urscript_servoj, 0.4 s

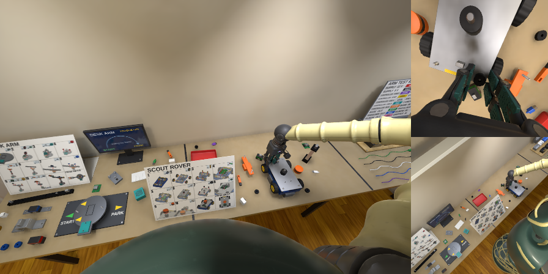R joints 100 69 44 107 82 54 35, 605 -489 863, 0 0 -100, -7 100 0, 31. Torso joints 821. Base. Camera 128 -15 1668, 66 -12 -74, -18 -98 0
servoj([1.7499, 1.2090, 0.7666, 1.8593, 1.4367, 0.9438, 0.6025])
rq_move(184)
set_torso([0.821])
set_base([0.000, 0.000, 0.0000])

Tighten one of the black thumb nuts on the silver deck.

servoj([1.7870, 1.1970, 0.7171, 1.8599, 1.4503, 0.9226, -0.2325])
set_base([0.000, 0.000, -0.0003])
